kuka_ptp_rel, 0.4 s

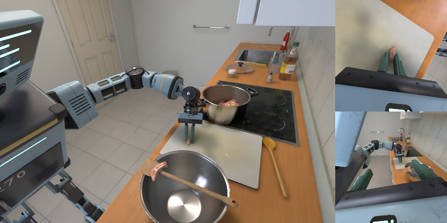R joints 90 17 -2 129 -80 87 -3, 356 -84 364, 6 99 -15, 98 -3 22, 110. L joints -42 108 62 77 -52 72 -75, 530 474 26, 16 -48 -86, -94 -33 1, 15. Torso joints 388. Camera 753 -82 579, -43 71 -55, 88 48 -5

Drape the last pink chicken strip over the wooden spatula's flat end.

L: PTP_REL {A1 5.08, A2 0.44, A3 0.47, A4 0.53, A5 -0.34, A6 5.09, A7 2.33}
L: GRIP(17.6)
